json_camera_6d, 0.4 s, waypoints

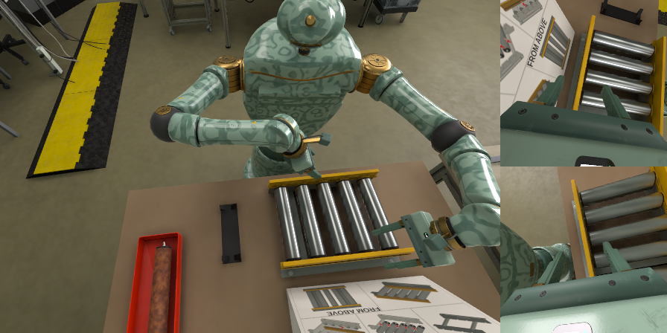R 195 -7 695, 59 35 72, 10 86 -50, 70. L 336 206 567, -57 47 68, -10 -86 50, 70. Base. Camera 1583, -2 -50 -87
{"right": {"position": [0.195, -0.007, 0.695], "rotation": [0.798, -0.369, -0.477, 0.100, 0.860, -0.500], "gripper": 0.070}, "left": {"position": [0.336, 0.206, 0.567], "rotation": [-0.815, -0.217, -0.537, -0.105, -0.857, 0.504], "gripper": 0.070}, "base": [0.000, 0.000, 0.000]}

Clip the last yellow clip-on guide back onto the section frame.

{"done": true}
